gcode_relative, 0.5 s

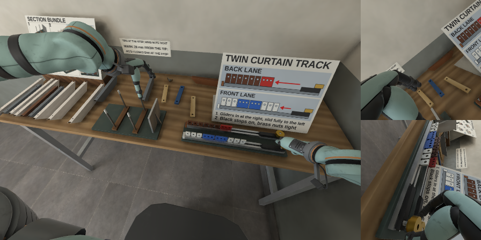R 456 -311 59, 50 -32 -80, 52 85 -1, 16, tips 13 19 105, 13 58 105, 5 38 53. L 468 203 262, 7 -22 -97, -99 8 -9, 81, tips 13 10 103, 18 -87 105, 4 -89 105. Base. Head 12 46. Camera 121 16 551, 61 14 -78, 20 -98 -2

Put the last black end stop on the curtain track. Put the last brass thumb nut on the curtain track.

T1 G91 G1 X-1.0 Y0.0 Z-5.3 A0.0 B0.0 C0.0 S1.0
